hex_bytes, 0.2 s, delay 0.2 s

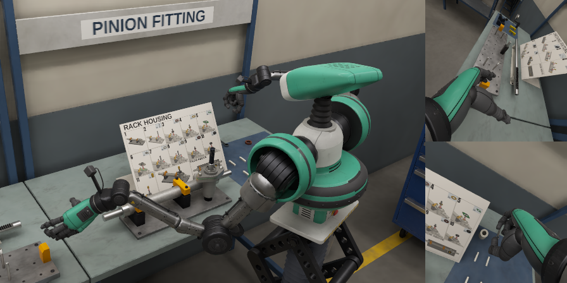R 141 849 1771, -17 98 -11, -59 -1 81, 11, tips 17 28 106, 18 65 108, 7 44 74, -10 40 66, -22 39 60. L -390 927 1140, -67 48 57, 49 -30 82, 96, tips 15 12 123, 21 -106 124, 4 -106 125, -13 -107 122, -28 -104 102. Base. Camera 1091, 4 49 87, 100 -8 0

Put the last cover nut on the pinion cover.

71D9CE965805880812E25800800800800800800800800800800800800800800800800800800800800800000800800800800800800800800800800800800800800800800800800
